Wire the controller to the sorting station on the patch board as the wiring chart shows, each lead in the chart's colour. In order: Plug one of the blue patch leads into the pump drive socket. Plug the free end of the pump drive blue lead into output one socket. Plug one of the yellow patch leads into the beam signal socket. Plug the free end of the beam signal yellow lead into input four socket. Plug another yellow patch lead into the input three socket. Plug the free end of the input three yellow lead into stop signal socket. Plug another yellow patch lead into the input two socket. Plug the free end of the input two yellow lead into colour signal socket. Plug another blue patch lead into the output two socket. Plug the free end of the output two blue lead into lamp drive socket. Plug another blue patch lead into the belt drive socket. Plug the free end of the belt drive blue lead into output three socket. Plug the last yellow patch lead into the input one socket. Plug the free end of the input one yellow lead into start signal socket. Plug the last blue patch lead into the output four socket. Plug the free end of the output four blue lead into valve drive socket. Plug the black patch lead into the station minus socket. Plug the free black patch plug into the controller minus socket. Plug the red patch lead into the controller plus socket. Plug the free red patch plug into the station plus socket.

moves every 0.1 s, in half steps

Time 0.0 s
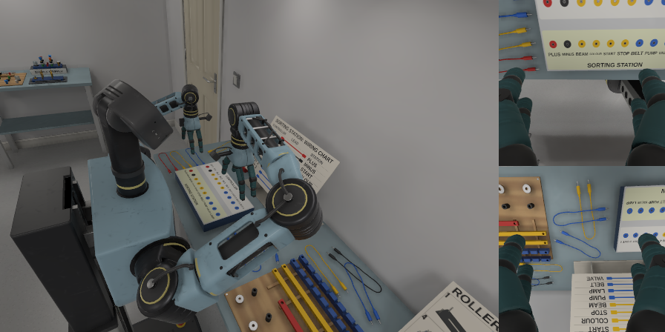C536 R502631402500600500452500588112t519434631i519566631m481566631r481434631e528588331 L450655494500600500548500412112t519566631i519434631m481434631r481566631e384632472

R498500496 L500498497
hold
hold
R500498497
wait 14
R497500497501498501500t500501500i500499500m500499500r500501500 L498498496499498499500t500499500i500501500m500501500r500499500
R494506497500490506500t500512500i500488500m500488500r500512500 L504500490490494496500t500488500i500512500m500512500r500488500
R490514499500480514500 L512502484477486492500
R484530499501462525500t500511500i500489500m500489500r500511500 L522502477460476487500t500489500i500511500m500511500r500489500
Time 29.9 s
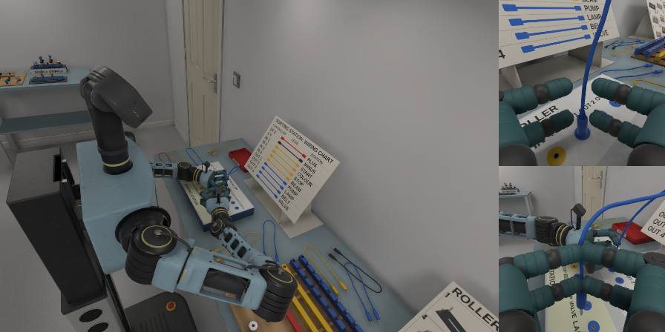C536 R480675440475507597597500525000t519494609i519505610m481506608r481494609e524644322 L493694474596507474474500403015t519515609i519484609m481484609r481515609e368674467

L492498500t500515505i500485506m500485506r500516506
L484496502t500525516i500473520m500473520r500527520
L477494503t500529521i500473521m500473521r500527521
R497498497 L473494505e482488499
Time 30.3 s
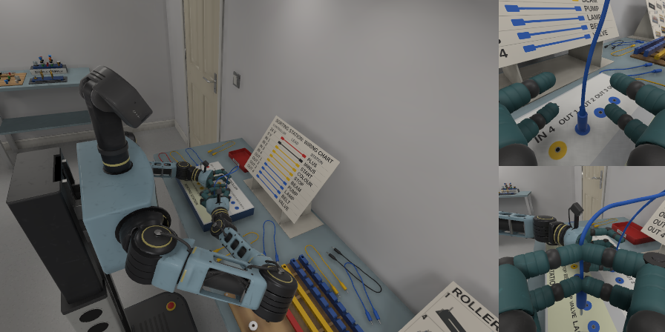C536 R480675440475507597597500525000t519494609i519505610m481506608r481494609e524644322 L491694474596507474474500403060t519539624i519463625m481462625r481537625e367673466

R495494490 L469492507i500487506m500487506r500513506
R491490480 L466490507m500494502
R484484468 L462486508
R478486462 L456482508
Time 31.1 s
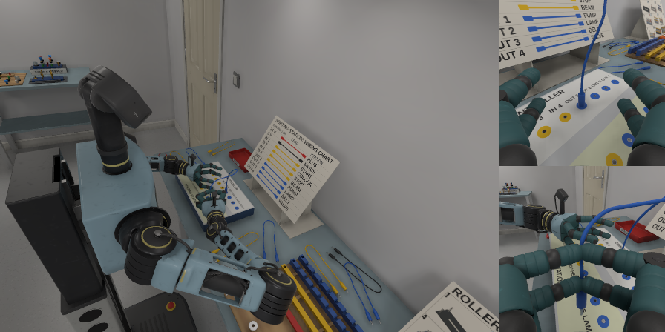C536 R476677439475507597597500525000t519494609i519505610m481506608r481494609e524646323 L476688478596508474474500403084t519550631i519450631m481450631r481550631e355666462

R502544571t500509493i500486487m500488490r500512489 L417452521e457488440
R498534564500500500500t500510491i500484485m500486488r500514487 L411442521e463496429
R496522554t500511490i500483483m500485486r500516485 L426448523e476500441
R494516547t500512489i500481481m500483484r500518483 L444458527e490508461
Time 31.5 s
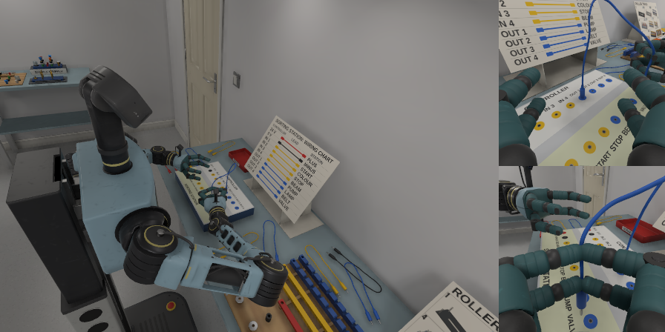C536 R476684451474507596597500526000t519495609i519505610m481506608r481494609e522652335 L461680483596508474474500403084t519550631i519450631m481450631r481550631e348664451

R493510543t500513488i500480479m500482482r500519481 L452458537e499508480
R493508540 L452454545499502499500e504512490
R491504533r500519480 L455456542e508514491
R492502526 L463464531
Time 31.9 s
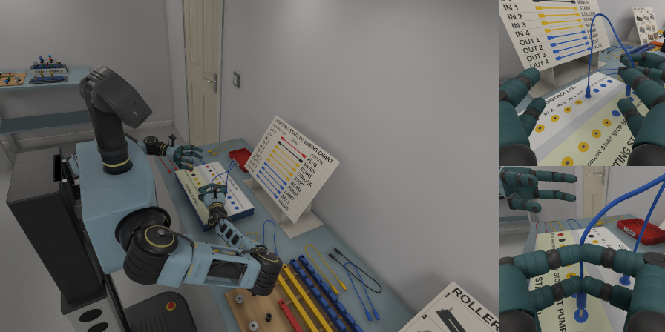C536 R475686459474507596597500526000t519495608i519505610m481506608r481494609e520654342 L453672490596508473473500404084t519550631i519450631m481450631r481550631e348666448

Rt500512489i500482481m500483483r500518482 L478478518
Rt500510492i500485486m500486488r500514487
Rt500507495i500489490m500490492r500511491
Ri500490491m500491493r500510492
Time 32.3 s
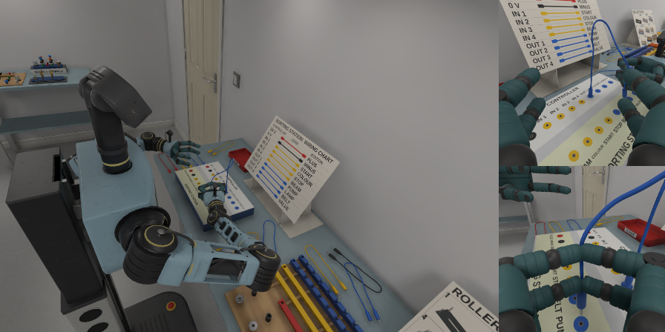C536 R474686461474507596597500526000t519495608i519505610m481506608r481494609e519654344 L450670493596507473473500404084t519550631i519450631m481450631r481550631e348666448

hold
Ri500489491
hold
R500500497
R500508494
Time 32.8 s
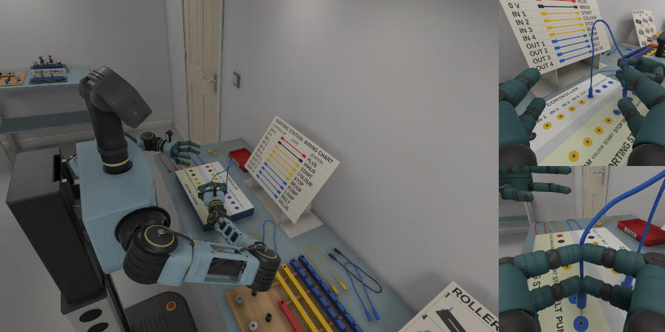C536 R474686461475507596597500526000t519495609i519505610m481506608r481494609e519654344 L450670493596507473473500404084t519550631i519450631m481450631r481550631e348666448

R501518490
R500522492
R499520499
R497514503
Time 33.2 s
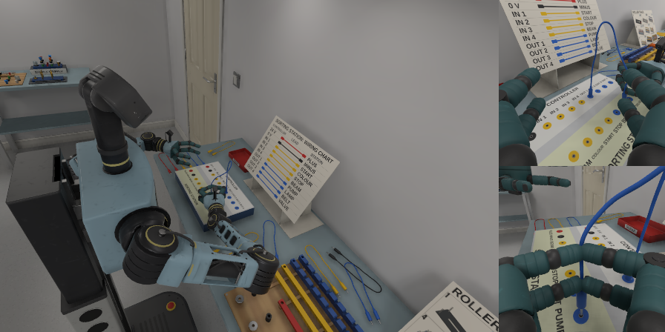C536 R474689460475507596597500526000t519495609i519505610m481506608r481494609e518656343 L450670492596507473473500404084t519550631i519450631m481450631r481550631e348666448

R497512503
R499510499
R500508494
R501506487
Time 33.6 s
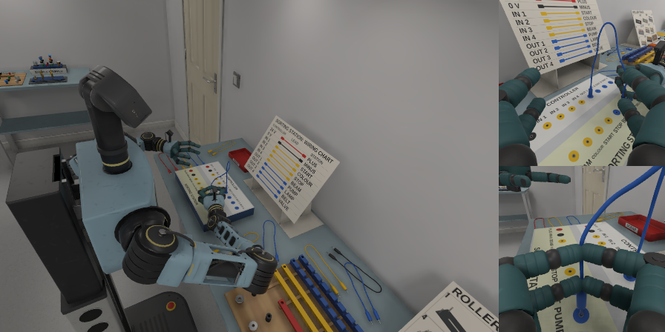C536 R474691461475507596597500526000t519495609i519505610m481506608r481494609e518657344 L450670493596507473473500404084t519550631i519450631m481450631r481550631e348666448

R502506480t500508494i500487489m500489491r500512490
R502510480t500509493i500485487m500487489r500514488
R502516483t500510491i500483484m500485486r500515485 L500498497
R502522489t500511490i500482482m500483484r500517483
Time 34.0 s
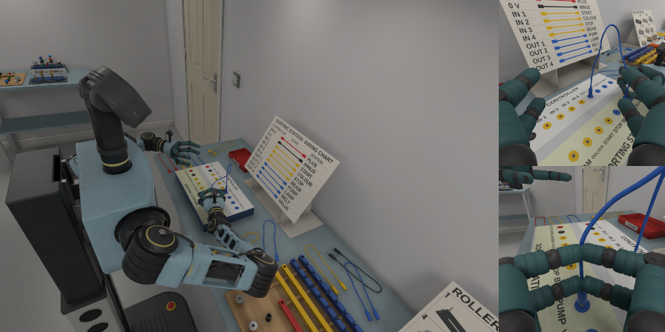C536 R474692458475506596597500526000t519495608i519505610m481506609r481493609e518657342 L450670492596507473473500404084t519550631i519450631m481450631r481550631e348666448

R501524493t500513489i500481480m500482482r500518481
R500526494t500513488i500480478m500481480r500519479
R500526494r500519480
R500522494m500481481
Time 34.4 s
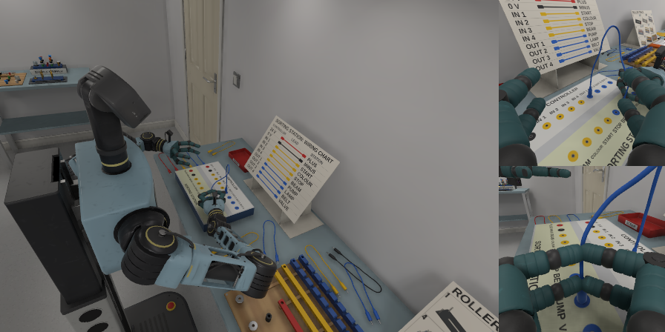C536 R474694458475506597597499525000t519495608i519505610m481506609r481493609e517658342 L450669492596507473473500404084t519550631i519450631m481450631r481550631e348666448

hold
hold
R501514496
R501508496
R501500496
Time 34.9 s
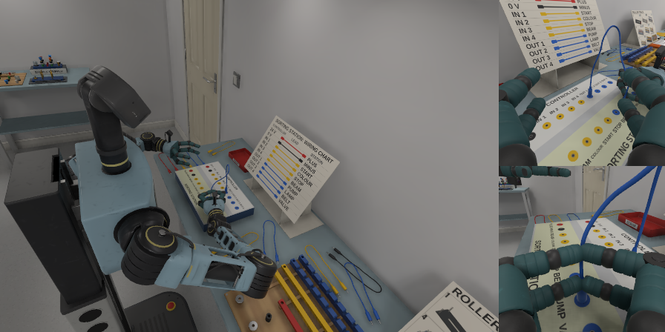C536 R475694458475507596597500526000t519495608i519505610m481506609r481493609e517658342 L450670492596507473473500404084t519550631i519450631m481450631r481550631e348666448

R501496496
hold
R500498497t500512489i500480479
Rt500508492i500486485m500487486r500514485
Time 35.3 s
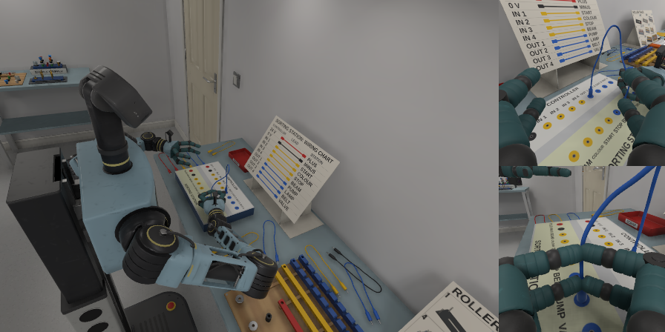C536 R475694458475507596597500526000t519495608i519505610m481506609r481493609e518658341 L450670493596507473473500404084t519550631i519450631m481450631r481550631e348666448

Rt500498498i500499494m500498495r500502494
Rt500491501i500508499m500507500r500493499
Rt500490502i500510500m500509501r500491500
Rt500490503i500510501m500510502r500491502
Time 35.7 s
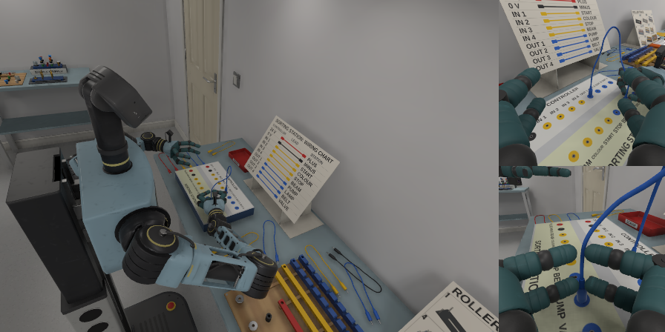C536 R475694458475507596597500526006t519488608i519510608m481510608r481489608e517658341 L450670492596507473473500404084t519550631i519450631m481450631r481550631e348666448

Rt500496501i500506500m500505501r500495501
Ri500502500r500499500
R498500496t500495500i500506500m500506500r500494500
R501498490t500486505i500515505m500515505r500485505
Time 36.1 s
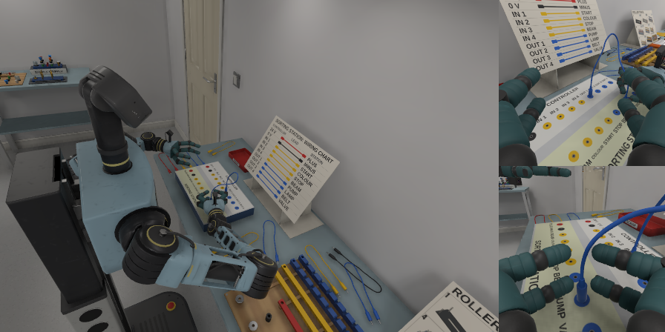C536 R475694458475507596597500526020t519482609i519518609m481518609r481483609e518658341 L450670493596507473473500404084t519550631i519450631m481450631r481550631e348666448

R502496483t500476516i500527520m500527520r500473520 Lt500494500i500506500m500507499r500493499
R506496476t500477520i500526521m500526521r500474521 Lt500489491i500513489m500513489r500487489
R506494470 Lt500488488i500513488m500513488r500487488
R506492467t500494507r500491507 Lt500493497i500508501m500509499r500491499
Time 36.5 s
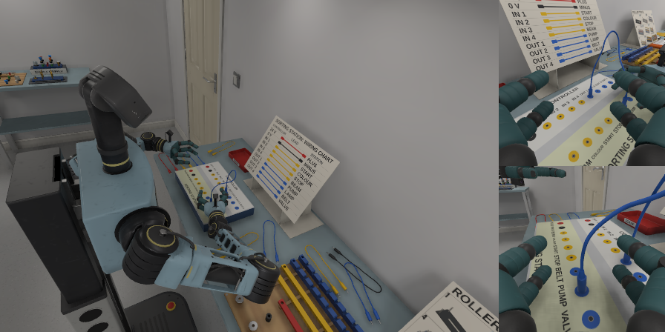C536 R476693454475507596597500525071t519457629i519545630m481544630r481456629e519657338 L450670492596507473473500404060t519538623i519462623m481462622r481538622e348666448

R507490463t500497502 Lt500488499i500519497m500519495r500481495
R510486460t500498501e513482468 Lt500499499i500502499m500501500r500499500
R510484454e513478463 Lt500492495i500514493m500512494r500488494
R513480449 Lt500487493i500520489m500519491r500481491
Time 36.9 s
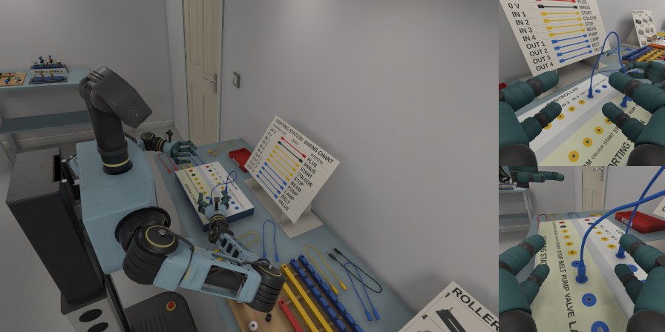C536 R478691447475507596597500525075t519454631i519546631m481546631r481454631e521654332 L450670493596507473473500404043t519531621i519472622m481472621r481528621e348666448

R512476443 Lt500503497i500493496m500493497r500506497
R515470434 Lt500502499i500497499m500498499r500502499
R516462427 Lt500511500i500483501m500483501r500517501
R520450415 Lt500506500i500490500
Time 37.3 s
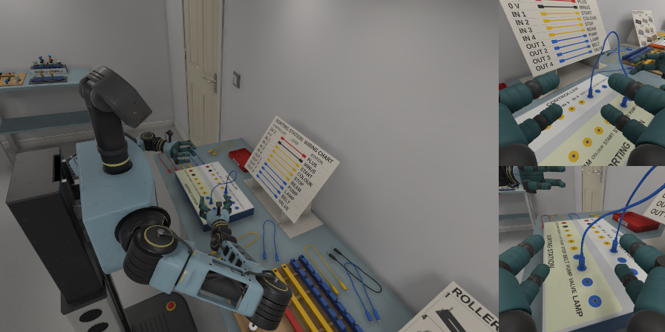C536 R480687437475507597597500525075t519454631i519546631m481546631r481454631e522649320 L450670492596507473473500404044t519532619i519471619m481472619r481528619e348666448

R523440412
R526434437 Lr500504500
R530432471e502444458
R547424500
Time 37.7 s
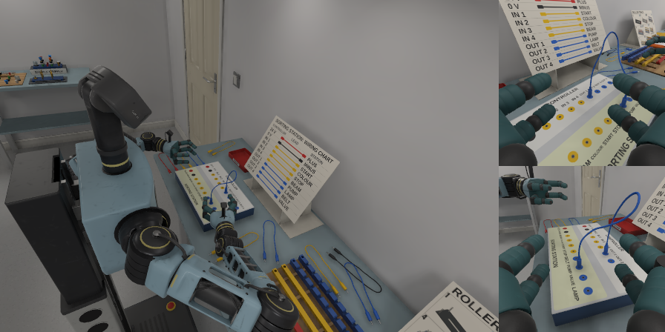C536 R486674425475507596597500525075t519454631i519546631m481546631r481454631e522640306 L450669492596507473473500404056t519536619i519464619m481464619r481536619e348666448

R564418511t500504497i500495495m500495495r500504496
R571420512t500513486i500485484m500485484r500513485
R567428508t500516482i500483482m500483482r500516482
R553444506t500513484i500486485m500487485r500514484
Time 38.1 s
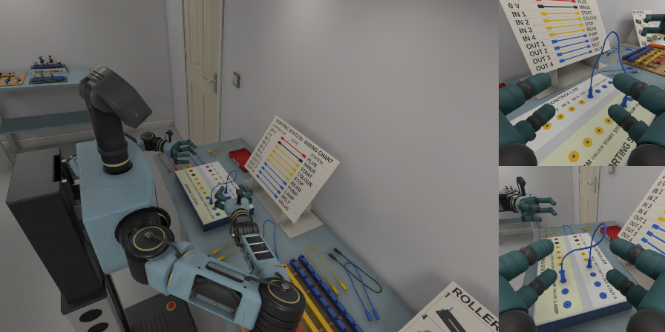C536 R498661427474507596597500526047t519469617i519532617m481532617r481467618e523628305 L450670492596507473473500404056t519536619i519464619m481464619r481536619e348666448

R537460505t500509490i500491490m500491490r500509489
R520478502t500508495i500492494m500492494r500508493
Rt500508497i500492496m500492496r500508496
Rt500501499i500498499m500498499r500502499
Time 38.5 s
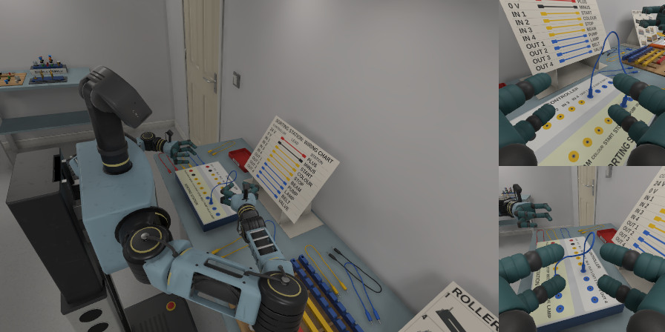C536 R502657428474507596597500526027t519478610i519522610m481522610r481477610e523623305 L450670492596507473473500404056t519536619i519464619m481464619r481536619e348666448

Rt500507495i500490493m500490493r500511493
Rt500503499i500496498m500496498r500504498
Rt500508496i500490494m500489494r500511494 B499500500
Rt500498502i500502502m500502502r500498502 B492498500
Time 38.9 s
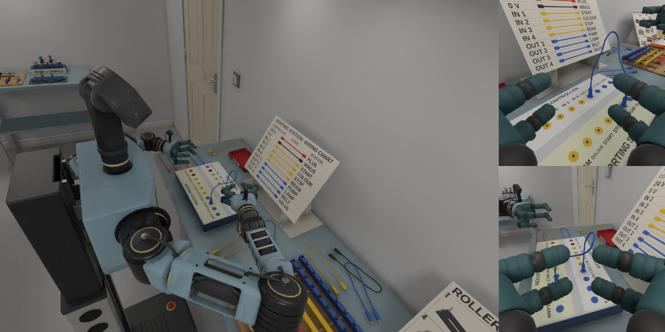C536 R502657428474507596597500526015t519484607i519515606m481515606r481484606e523623305 L450670492596507473473500404056t519536619i519464619m481464619r481536619e348666448

Rt500498502m500502503r500498503 B479495500
L494496495501498499500 B465491499
R491494489i500502502r500498502 B453487499
B445485499
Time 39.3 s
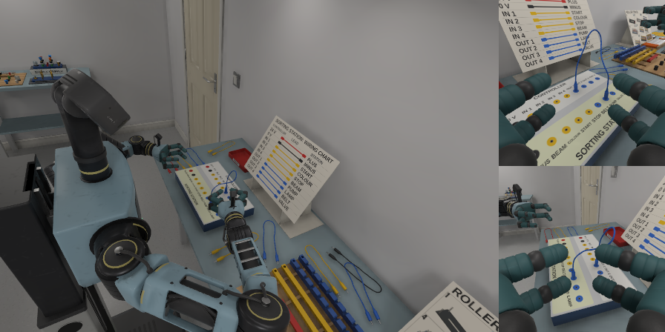C536 R492657418475507596597500526022t519481609i519519608m481518609r481481609e513623294 L440670483596507474474500404056t519536619i519464619m481464619r481536619e338666438

Rm500501500 B442485499
B445486499
L503502503 B451487499
B461490499
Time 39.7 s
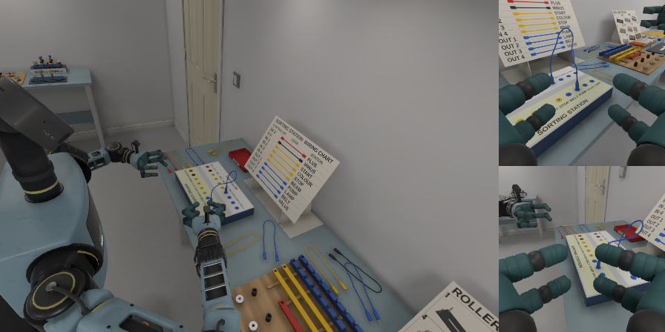C536 R473657399475507597597500525022t519481609i519519609m481519609r481481609e496623278 L422669464596507474474500404056t519536619i519464619m481464619r481536619e322666422

B474493499
B489497500
hold
hold
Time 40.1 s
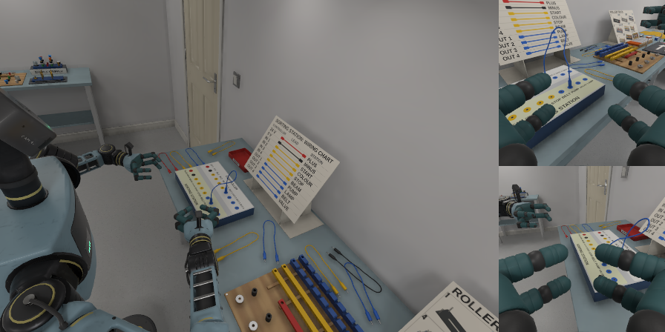C536 R470657396475507597597500525022t519481609i519519609m481519609r481481609e491623273 L419670461596507474474500404056t519536619i519464619m481464619r481536619e317666417

hold
hold
hold
hold
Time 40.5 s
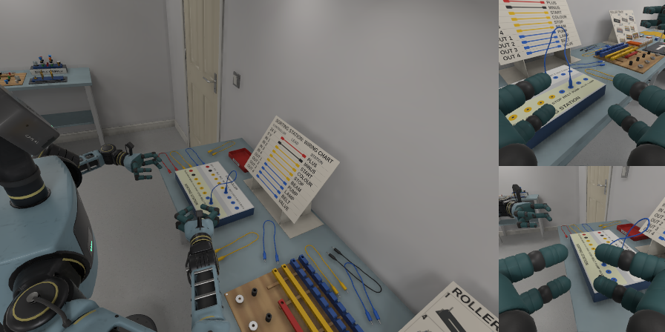C536 R470657396475507597597500525022t519481609i519519609m481519609r481481609e491623273 L419669461596507474474500404056t519536619i519464619m481464619r481536619e317666417

hold
hold
hold
hold
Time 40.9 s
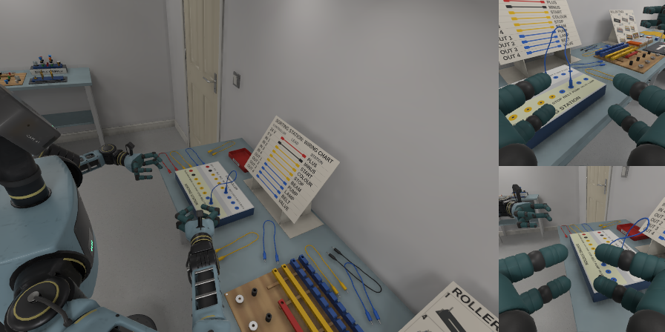C536 R470657396475507597597500525022t519481609i519519609m481519609r481481609e491623273 L419670461596507474474500404056t519536619i519464619m481464619r481536619e317666417

R500504494499504513500 L500502500499502501500
R503512491497508530500 L501504501496504502500
R505520489492514553500 L504508504493506502500
R507524487489518570500 L504510504492506503500
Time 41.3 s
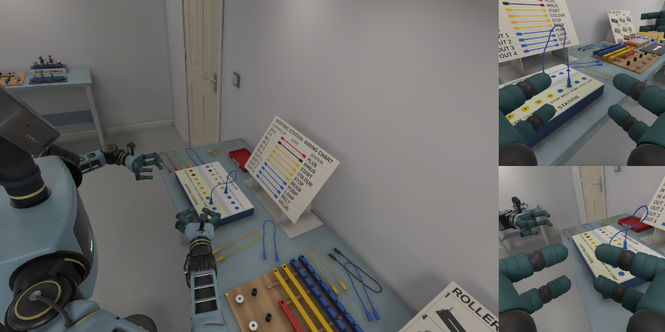C536 R471659395479505598596521519022t519481609i519519609m481519609r481481609e490625272 L419671462595507471471497404056t519536619i519464619m481464619r481536619e317666419

R507526484490520581500 L506512505490510505500
R505526483491522588500e493526487 L506514508487512507500
R504524484491522591500e494520489 L507516510483514509500
R505524486491522591500 L510518510482516510500
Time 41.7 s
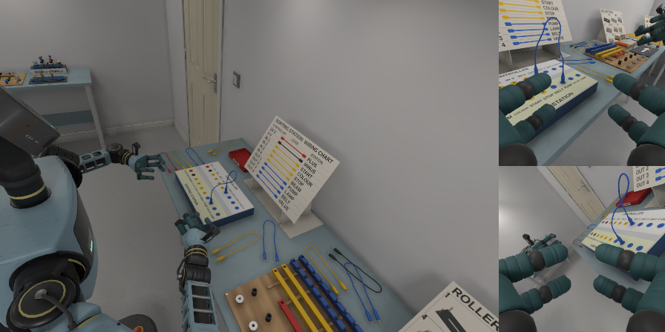C536 R472663393489503599577563507022t519481609i519519609m481519609r481481609e489630269 L421673463593508464465489407056t519536619i519464619m481464619r481536619e319666425

R505524489491522591500 L513520507482520513500
R504522487491522591500 L516520504481522515500
R504522487494522591500 L516520501481522520500
R505520486494522591500e494510492 L516518498481522520500
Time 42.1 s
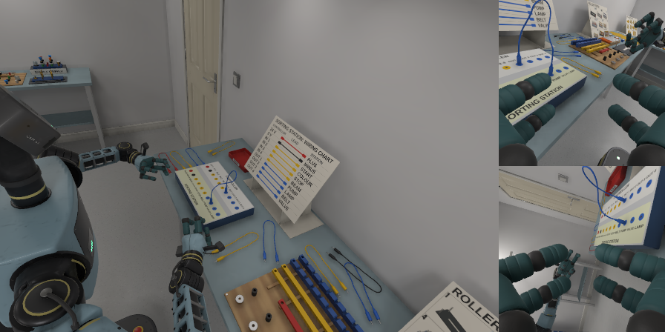C536 R474668391501505600524597494022t519481609i519519609m481519609r481481609e488634268 L423677464586511450454472416056t519536619i519464619m481464619r481536619e323663435

R504518487497522591500 L515516495484522523500
R504518487497522591500 L517514494485522524500
R505520489498522592500 L517514494487520526500
R505518489498520592500 L517512491488520527500
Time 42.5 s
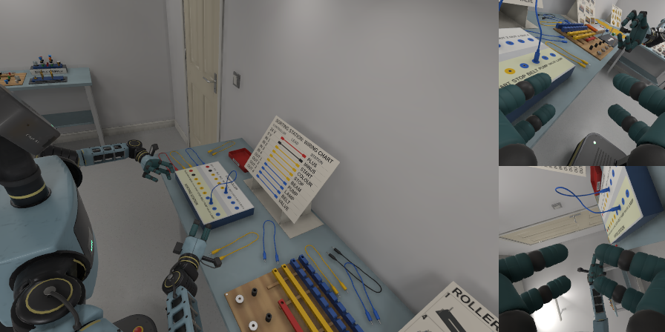C536 R475672389510511599467594493022t519481609i519519609m481519609r481481609e487636266 L426681463576517437448457426056t519536619i519464619m481464619r481536619e329659445

R505518489500522591500 L515510490491518530500
R504518487503522590500e496510493 L517508488492518531500e532478539
R504518487505522590500 L515508487495516531500e534482534
R505518489505522590500 L515508487497514533500
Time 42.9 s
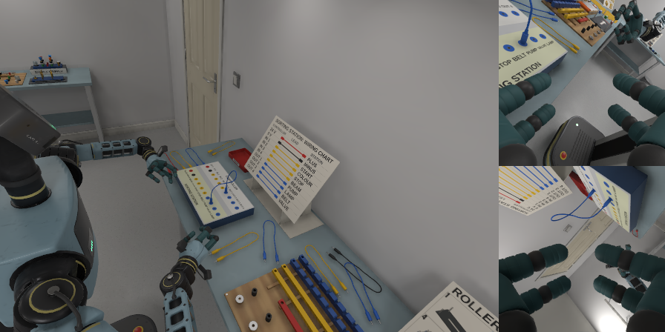C536 R476675387516517597421561502022t519481609i519519609m481519609r481481609e485638265 L429683461564527428450444434056t519536619i519464619m481464619r481536619e335654452

R507518490507524589500 L515506487500512533500
R507518490508526590500 L514506485501512534500
R507518490511526590500 L515504484504510534500
R507518490512528589500 L514502483505508535500
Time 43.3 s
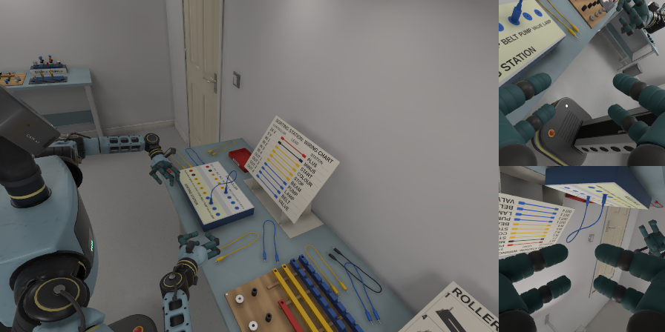C536 R478679386520522596402509518022t519481609i519519609m481519609r481481609e484641263 L432684458552540424458434437057t519536619i519464619m481464619r481536619e340650458

R508520491514530587500 L512502484508506535500
R510520493515532586500 L512502484510504537500
R511520494518534586500e493522502 L512502484511502535500
R511520497519536584500 L514502483512500534500
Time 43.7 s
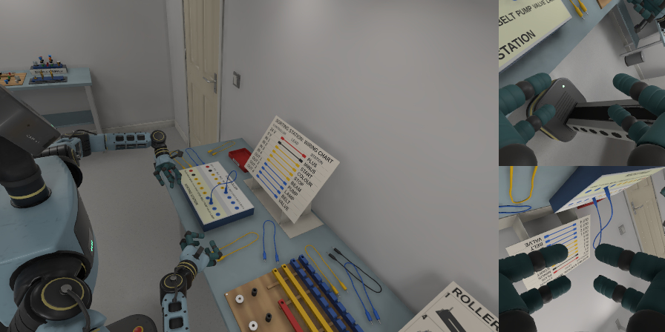C536 R480682385525525594413463533022t519481609i519519609m481519609r481481609e482646262 L434685456541552425470430435057t519537619i519464619m481464619r481536619e345647461

R510518498521540583500 L514502483514498532500
R511518500519542581500 L514502483516496532500
R513516501521544580500 L514502483516494532500
R514516502523548577500 L514502483518492531500
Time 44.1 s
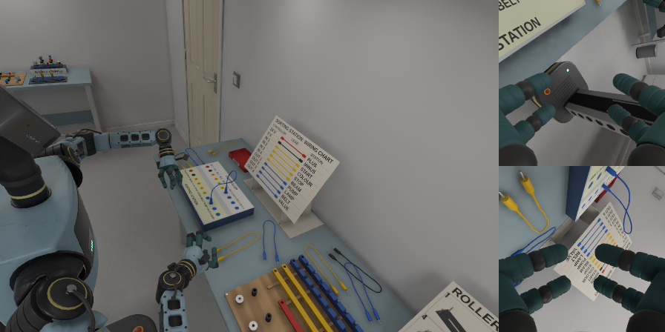C536 R482686385536530588460419543022t519481609i519519609m481519609r481481609e480651264 L436686453529567432487432428057t519537619i519464619m481464619r481536619e349647462

R516516504523550574500 L512502481519492529500
R516516507522554573500e495542534 L512502481521490528500
R516514509522556573500e498540542 L511502483522488526500
R516512512520558572500 L514502483521486525500
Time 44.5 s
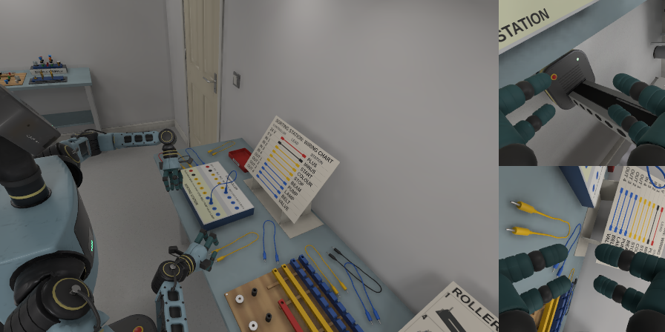C536 R486689387549538579515408535022t519481609i519519609m481519609r481481609e479658269 L439687451520580443504441419057t519537619i519464619m481464619r481536619e353647463

R516508515520560569500 L512502481522486523500
R516506515519564567500 L512502481522484523500e527498506
R517506516515566566500 L512502481523482522500
R517506516513566565500 L512502481523482519500
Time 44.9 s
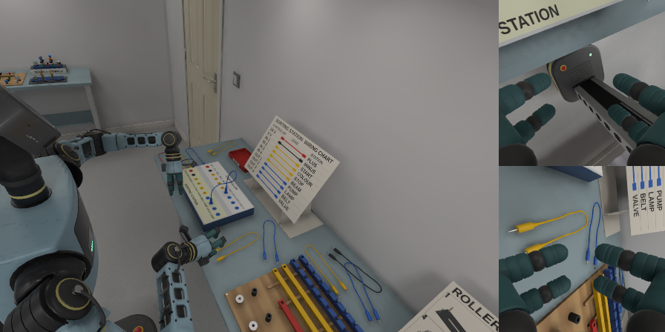C536 R490691390557553563561421510022t519481609i519519609m481519609r481481609e478667280 L441688448513589456520454413057t519537619i519464619m481464619r481536619e358647464

R519506518510566565500e488538585 L512502481525480518500
R519506518508568565500e488530591 L512504481525480518500
R519506518503568564500 L514504480524480515500
R517508516499568565500 L514504480524480515500
